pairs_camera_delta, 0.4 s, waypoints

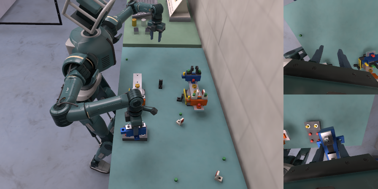R -32 163 1143, -2 71 70, 17 69 -70, 40. L 95 -379 1635, -1 71 70, 86 36 -35, 47. Base. Camera 1110, 2 -71 -70

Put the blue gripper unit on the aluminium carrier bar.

R: position x=+3 y=-119 z=+117 rotation rx=+0.3 ry=+2.1 rz=+2.4 grip=-40 | L: position x=+0 y=+0 z=+0 rotation rx=+0.0 ry=+0.0 rz=+0.0 | base forward=+0 left=+0 turn_left=+0.0
